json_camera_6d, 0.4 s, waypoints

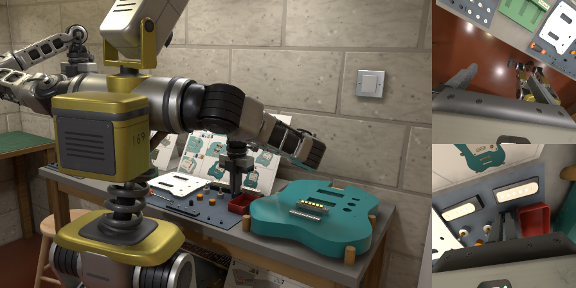R 66 154 1244, -1 97 25, 80 16 -58, 7. L -450 -149 1236, -1 97 26, 93 10 -34, 110. Base. Camera 503, 1 -97 -26
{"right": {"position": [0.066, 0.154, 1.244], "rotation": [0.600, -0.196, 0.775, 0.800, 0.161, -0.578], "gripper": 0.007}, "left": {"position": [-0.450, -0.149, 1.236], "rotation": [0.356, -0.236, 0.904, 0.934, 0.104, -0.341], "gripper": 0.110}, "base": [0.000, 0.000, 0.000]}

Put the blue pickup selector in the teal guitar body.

{"right": {"position": [0.082, 0.082, 1.220], "rotation": [0.601, -0.198, 0.774, 0.799, 0.163, -0.579], "gripper": 0.000}, "left": {"position": [-0.450, -0.149, 1.236], "rotation": [0.356, -0.236, 0.904, 0.934, 0.104, -0.341], "gripper": 0.110}, "base": [0.000, 0.000, 0.000]}
